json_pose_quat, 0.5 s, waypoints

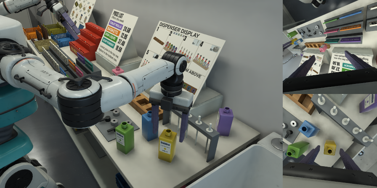R 340 -578 931, 0 0 -100, 22 -97 0, 85. L 540 174 1090, 21 -60 -77, 41 77 -48, 128. Base. Camera -177 -895 1445, 66 55 -51, 64 -77 0
{"right": {"position": [0.340, -0.578, 0.931], "rotation": [0.002, 0.994, 0.113, -0.002], "gripper": 0.085}, "left": {"position": [0.540, 0.174, 1.090], "rotation": [0.168, 0.171, 0.926, -0.291], "gripper": 0.128}, "base": [0.000, 0.000, 0.000]}

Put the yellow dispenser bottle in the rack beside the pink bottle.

{"right": {"position": [0.340, -0.578, 0.913], "rotation": [0.002, 0.994, 0.113, -0.001], "gripper": 0.092}}
